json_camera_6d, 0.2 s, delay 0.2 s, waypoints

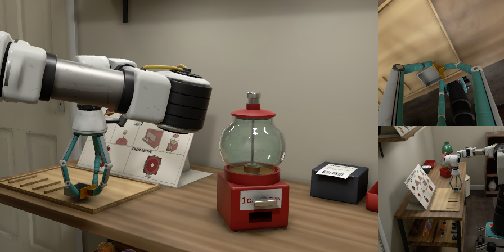R -243 159 1075, -3 98 17, -8 17 -98, 42, tips 0 -31 199, 15 9 197, -27 19 200. Base. Camera 359, 0 -99 -15
{"arm": {"position": [-0.243, 0.159, 1.075], "rotation": [0.997, 0.041, -0.070, -0.076, 0.169, -0.983], "gripper": 0.042, "thumb": [0.000, -0.031, 0.199], "index": [0.015, 0.009, 0.197], "middle": [-0.027, 0.019, 0.200]}, "base": [0.000, 0.000, 0.000]}

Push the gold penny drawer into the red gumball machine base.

{"arm": {"position": [-0.244, 0.138, 1.072], "rotation": [0.997, 0.044, -0.061, -0.068, 0.170, -0.983], "gripper": 0.028, "thumb": [0.000, -0.020, 0.197], "index": [0.012, 0.007, 0.196], "middle": [-0.015, 0.003, 0.195]}, "base": [0.000, 0.001, 0.000]}
